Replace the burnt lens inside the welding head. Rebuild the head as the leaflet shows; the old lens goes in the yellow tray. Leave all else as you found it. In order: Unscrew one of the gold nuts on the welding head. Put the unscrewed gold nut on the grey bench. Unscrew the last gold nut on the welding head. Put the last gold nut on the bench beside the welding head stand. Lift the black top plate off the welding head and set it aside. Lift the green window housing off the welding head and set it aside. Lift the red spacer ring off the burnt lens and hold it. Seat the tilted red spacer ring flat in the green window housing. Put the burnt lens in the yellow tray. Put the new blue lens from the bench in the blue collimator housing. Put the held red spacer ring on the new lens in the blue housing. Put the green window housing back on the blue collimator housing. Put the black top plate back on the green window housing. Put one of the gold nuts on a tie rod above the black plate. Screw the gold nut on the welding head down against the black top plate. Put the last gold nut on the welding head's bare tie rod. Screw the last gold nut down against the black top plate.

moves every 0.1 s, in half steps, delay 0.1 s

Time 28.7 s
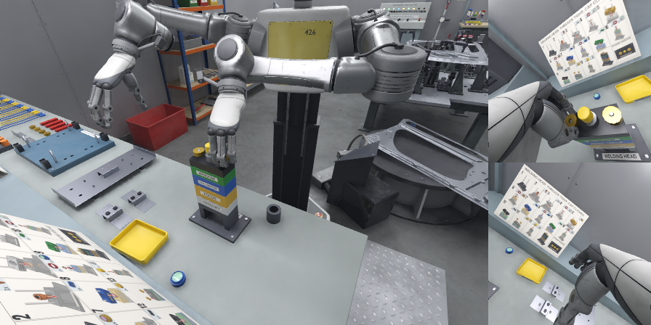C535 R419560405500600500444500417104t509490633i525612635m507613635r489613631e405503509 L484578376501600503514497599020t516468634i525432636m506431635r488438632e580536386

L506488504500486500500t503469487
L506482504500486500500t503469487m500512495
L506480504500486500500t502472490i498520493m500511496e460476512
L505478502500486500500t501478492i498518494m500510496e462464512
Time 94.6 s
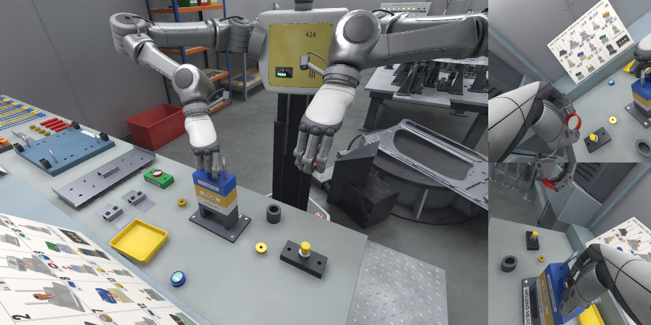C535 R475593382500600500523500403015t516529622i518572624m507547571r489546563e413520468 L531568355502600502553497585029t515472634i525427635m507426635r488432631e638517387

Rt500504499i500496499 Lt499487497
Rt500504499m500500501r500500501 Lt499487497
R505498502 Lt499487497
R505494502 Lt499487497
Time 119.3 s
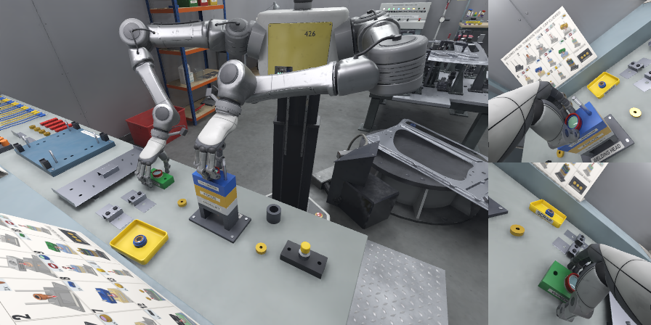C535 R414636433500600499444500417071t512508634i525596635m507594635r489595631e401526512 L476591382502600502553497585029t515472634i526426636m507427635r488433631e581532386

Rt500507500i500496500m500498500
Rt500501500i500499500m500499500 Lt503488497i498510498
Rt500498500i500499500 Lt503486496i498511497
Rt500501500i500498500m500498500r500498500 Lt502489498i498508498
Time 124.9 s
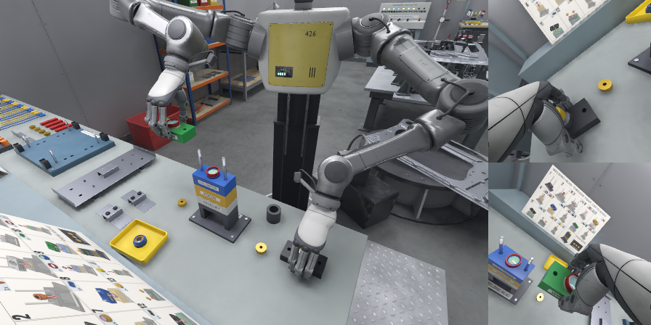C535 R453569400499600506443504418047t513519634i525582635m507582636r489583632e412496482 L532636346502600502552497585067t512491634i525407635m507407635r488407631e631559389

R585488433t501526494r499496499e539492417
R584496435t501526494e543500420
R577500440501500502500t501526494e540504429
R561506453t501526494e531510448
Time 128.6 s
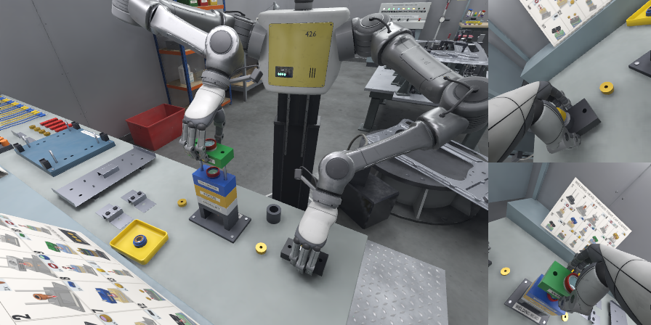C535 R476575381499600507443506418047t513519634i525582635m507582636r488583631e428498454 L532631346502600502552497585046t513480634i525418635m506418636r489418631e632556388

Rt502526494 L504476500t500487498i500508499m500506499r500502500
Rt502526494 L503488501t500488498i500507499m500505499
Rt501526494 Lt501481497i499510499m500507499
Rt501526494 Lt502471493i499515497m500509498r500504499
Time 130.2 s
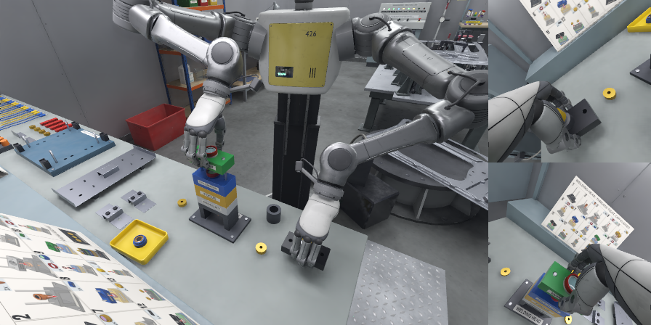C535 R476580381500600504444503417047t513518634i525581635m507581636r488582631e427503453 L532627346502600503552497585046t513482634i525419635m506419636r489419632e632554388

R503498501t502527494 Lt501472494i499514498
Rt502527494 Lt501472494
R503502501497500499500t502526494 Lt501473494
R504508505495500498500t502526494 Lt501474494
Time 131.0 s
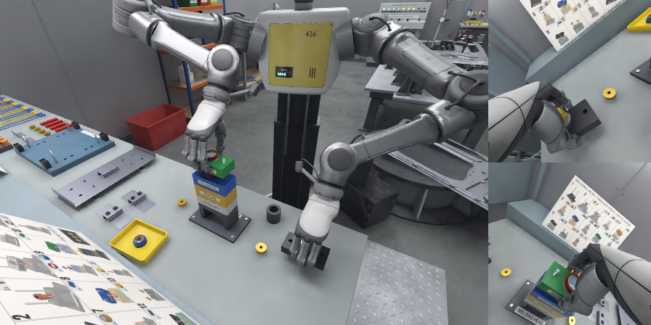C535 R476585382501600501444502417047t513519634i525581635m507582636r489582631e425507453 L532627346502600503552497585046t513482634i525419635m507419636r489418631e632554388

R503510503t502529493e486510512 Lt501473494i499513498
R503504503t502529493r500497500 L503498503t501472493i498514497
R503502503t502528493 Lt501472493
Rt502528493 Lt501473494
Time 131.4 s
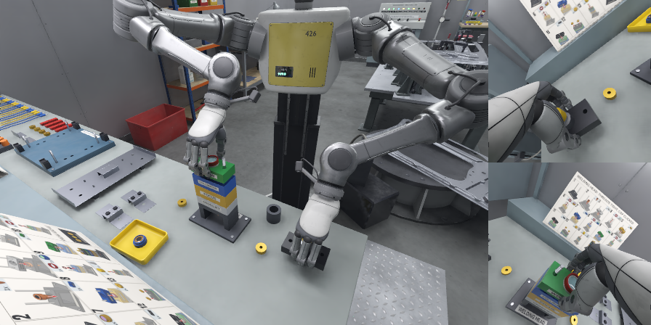C535 R476588382501600501444502417047t513519634i525581635m507582636r489583631e425508453 L532627346502600503552497585046t513481634i525419635m507419636r489418631e632554388

Rt502528493 Lt501472493i499515497m500509497
Rt502528493 Lt501472493
Rt502528493 Lt501472493
R503500501t502528493 L503490503t501471493
R503506501t502528493 L502476504t501471493
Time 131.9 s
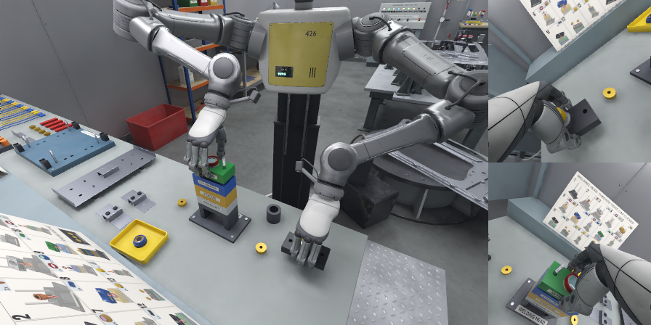C535 R476588382501600501444502417046t513519634i525581635m507582636r489583631e425508453 L532627346502600503552497585046t513481634i525419635m507418635r489418631e633553388

R503508501t502528493 L502454506t501471493e485470489
R503508501t502528493 L502430510t501471493e488450486
R505504502t502528493 L503412512t501472493m499509498e490442487
R505502502t502528493 L503402512t501472493e491438489
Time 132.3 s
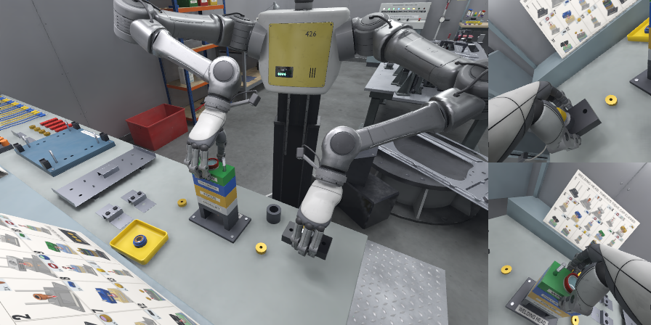C535 R476590382501600501443502418046t513519634i525581635m507582636r489583632e425509452 L532613347502600502552497585046t513481634i525419635m507418635r489418631e635544386

R505502502t502528493 L502398514t501472493e486432488
Rt502528493 L499396518t501472493e483434490
Rt502524494i499486497m499492498r500496499 L499396518500502500500t502474494i499515497m500509498r500503500e484434493
Rt501519496i499488498 L498396520t501481496i499512498e481432495
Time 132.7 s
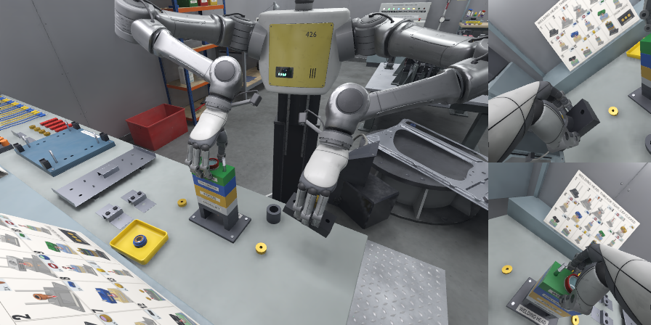C535 R476590381501600501444501417041t514523634i525580635m507580635r489581631e426509452 L532591350502600502553498585040t514477634i525421635m506419636r489421631e637530386

R501504502t501517497i499490499m500493499r500498500 L499400524t501485497i499511498m500508498e477432497
Rt501517497m500494499 L500402522t501487498i499509499m500507499r500501500
Rt501517497r500499500 L501420519t501488498i499508499
Rt501516497i499491498 L501444513t501489498i499507499m500507498
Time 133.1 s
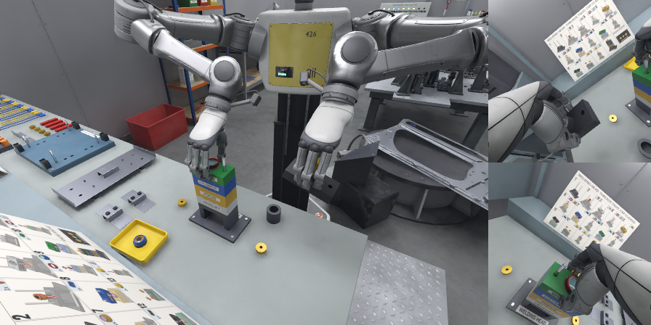C535 R476590381501600501444501417044t514520634i525580636m507581636r489582632e426509452 L531571355502600502553498585044t514480634i525420636m507419636r489422631e638518387

Rt501516497 L501468508t501489498i499506499m500506498
Rt502517497 Lt501489499
Rt502522496i499488498 Lt501485498i500507499
Rt503527494i499485497m500491498 Lt502480497i499510498m500508498r500501500
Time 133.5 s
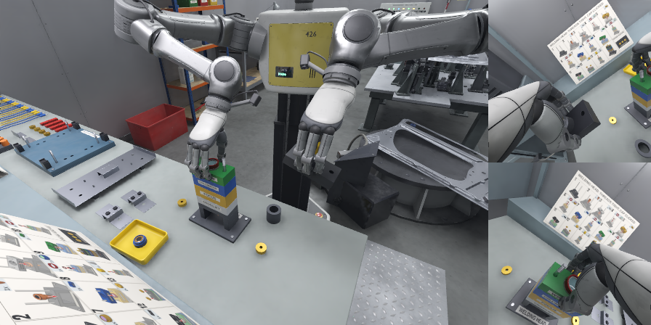C535 R476590381501600501444501417046t513519634i525581635m507582636r489582631e426509452 L531567356502600502553497585047t513483634i525420636m507419636r489422631e638515387

Rt503530493i498484497m500490498 Lt503476495i499512497m500509497
R502506504t501515498i499492499m500495499r500499500 Lt503476495r500502500
Rt500499500i500499500m499500500r500499500 Lt503477496i499512498
Ri500501500r500501500 Lt503475495i499513498m499510497r500502500
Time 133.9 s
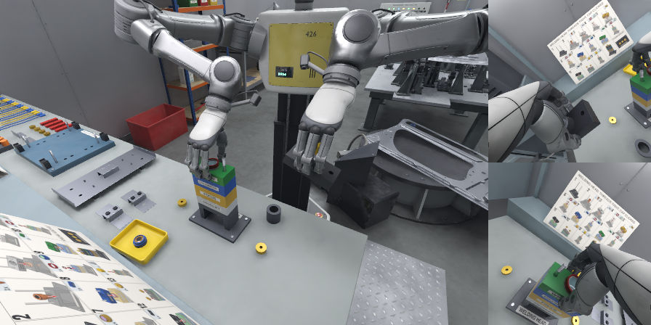C535 R476590381501600501444501417048t513518634i525582635m507582636r489583632e426509452 L531567356502600502553497585046t513482634i525420635m507418636r489424631e638515387

Rm500501500 Lt503475495r500502500
R503504503t500500499i500501500r500501500 Lt503476495
Rt500499500i500501500m500501500r500502500 Lt503477495
Rt499496500i500505500m500505500r500505500 Lt503477496i499512498r500501500
Rt499493500i500508500m500508499r500508500 Lt503478496
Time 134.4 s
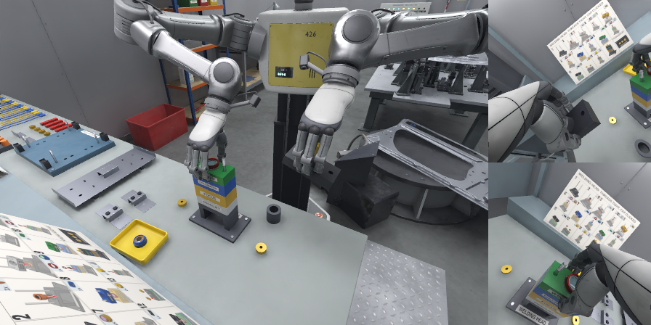C535 R476590382501600501444502417052t513516634i525584635m506584636r489585632e425510452 L531567356502600502553497585046t513482634i525420636m506418636r489426631e638515387

Rt499493500i500508500m500508500r500508500
Rt499496500m500505500 Lt503479496m500509498r500501500
Rm500502500
Li499511498
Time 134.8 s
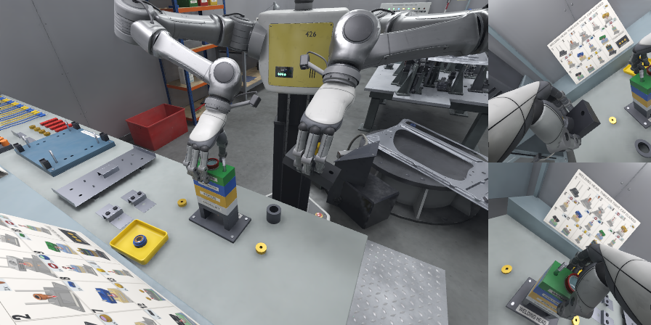C535 R476590381501600501444502417068t512509634i525592636m507593636r489593632e426510452 L531567356502600502553497585046t513482634i525419636m507418636r489427631e638515387

Lt503480497r500501500
hold
Lt503481497
Li499510498
R503494503 Lt504482497
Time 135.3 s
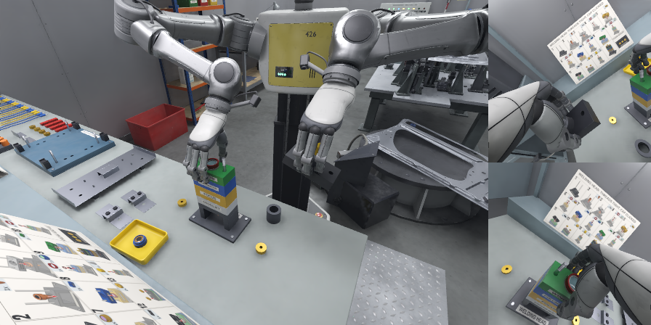C535 R476590381501600501444502417068t512509634i525593635m507593635r489594632e426510452 L531567356502600502553497585046t513482634i525419636m507418636r489428631e638515387

R502484504 Lm499508497
R498466505 Lt504483497
R492446508 Lt504482497
R480436515e475460549 L496498506t504480497m500509498r500501500
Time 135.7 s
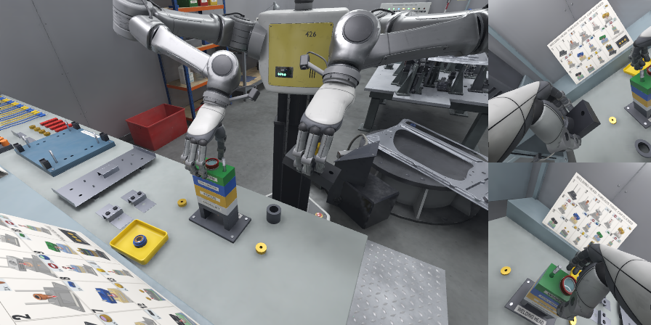C535 R475583382501600501444501417068t512509634i525593635m507593635r489594632e424505455 L531567356502600502553497585047t513482634i525420636m506418636r489428631e638515387

R465438525e465460567 L483498511t504477496i499512498
R447452535e454474582 L463500520499500498500
R429476542498500501500e448492593 L442500528501500497500t504478496m500510497r500501500
R421502545 L425500538501500497500t504479496
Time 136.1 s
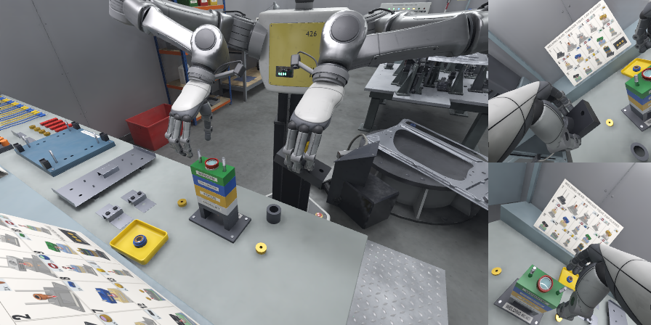C535 R463573389501600500444500417068t512509634i525593635m507593635r489594632e417498469 L523568359503600503553496585046t513482634i525419636m507418636r489429631e629515385

R431530542 L414500544500500496500t504480496i498511498m499509497
R445556534 L412502543t504481497r500499500e374496489
R462578524 L414500542499500498500e377494497
R473594520 L414500542t505480497e378496503
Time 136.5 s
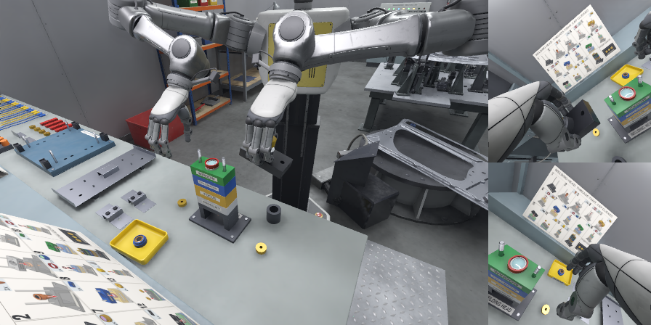C535 R450584396501600500444501417068t512509634i525593635m507593635r489594632e410505480 L503568369506600503552494585046t513482634i524419636m506418636r489429631e609515383

R478602515 L414500542499502498500t505479496i500512498r500501500e372500510
R480608515 L414500542501500497500e377498516
R484610513 L416502543e377502523
R489608511498500501500 L429506538499500498500e391506525
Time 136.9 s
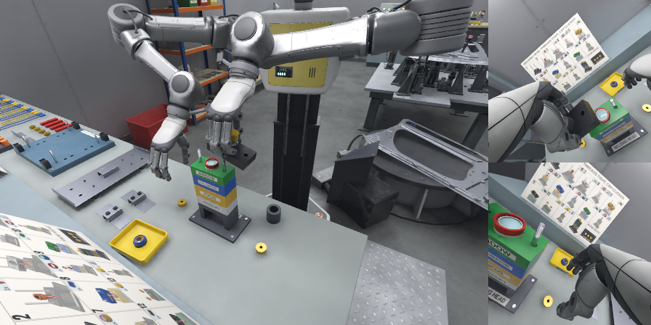C535 R444607399501600501444501417068t512509634i525593635m507593635r489594632e408518480 L483569377508600504552492585046t513482634i525419636m506418636r489430631e587514385

R495602509 L451510527e417504524
R499584507 L473510518t505480497i499511498m500509498r500499500
R502556504 L490506508
R501532502 L502508504t505480497
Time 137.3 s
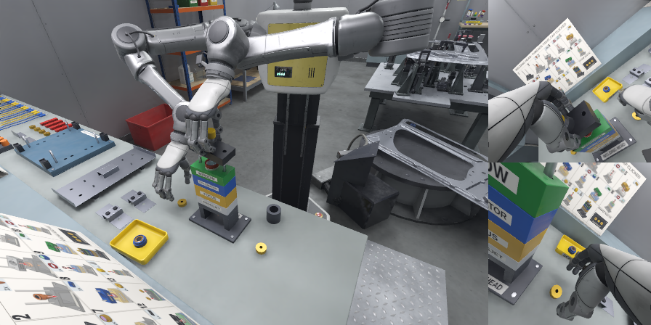C535 R443625400500600500444500417068t512509634i525593635m507593635r489594632e408530478 L475570381509600503552492585046t513482634i525419636m506418636r489430630e579515387

R501514502 Lt505481497
R503504501 L503506503t505481497r500498501
Lt505482497i498510498
Lt505482497
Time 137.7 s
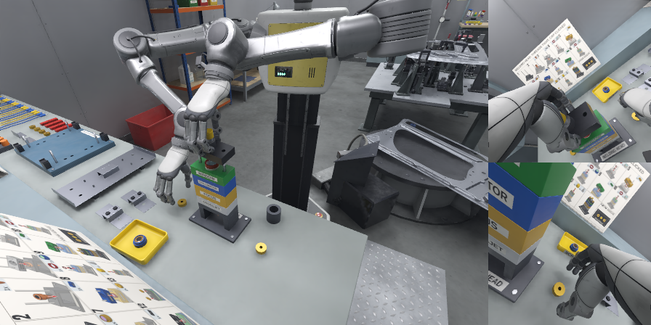C535 R442627401500600500444500417068t512509634i525593635m507593635r489594632e408531478 L475571382509600503553493585047t513482634i525419636m506418636r489429629e578515388

Lt505482497
Lt505481497i499511498
Lt505480497r500498502
R503502501t500501500i500498500m500498500r500499500 Lt505480496
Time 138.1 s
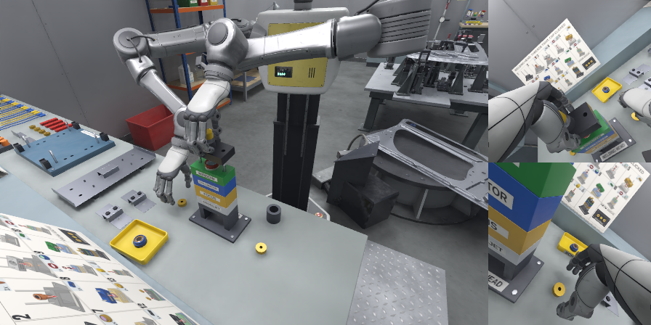C535 R442627401500600500444500417068t512509634i525593635m507593635r489594632e408531478 L474571382509600503553493585046t513482634i525419636m506418636r489429630e578515388

R503512501t501505500i500495500m500495500r500495500 L503500503496498500500t505480496
R504526500t501508500i500492500m500492500r500492500e500514500 L502498504491496499500t505481497i499512498r500499501
R504538500t502510500i500490500m500490500r500490500 L500498504488496498500t504484497m500508498r500501500
R504540498t501509500i500495500m500495500r500495500 L500494504488496498500t501488498i500508499m500508498
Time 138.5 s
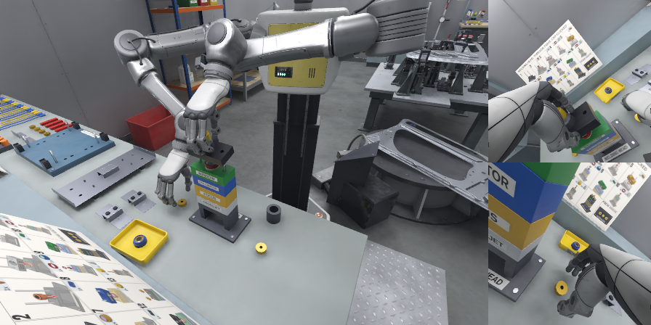C535 R443632400500600500444500417052t513516634i525584636m506585636r489586632e409534476 L474571382510600498551497586040t514477634i524422636m506419636r489428631e576514388

R503530501t501503500i500495500m500495500r500495500 Lt500491499i500506499m500507498
R503514503t500503500 Lt500496499i500503499m500502499
R503506503t500507499i499494499m500496499 Lt499499500i500499500r500499500
R503504501t500501500i500499500m500499500 Lt499500500i500498500m500502499
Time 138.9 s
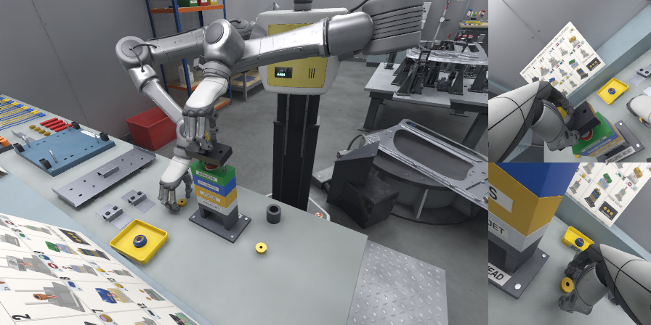C535 R442636400500600500444500417040t514523634i525579635m506580635r489581632e409537476 L474570382510599495550499587035t514475634i524425635m506422635r489428631e575514389

Rt500499500i500501500 L503498501t499501500i500498500
Lt500499500i500501500m500503500
L503502503t500502500i500497500m500499500r500493500
hold
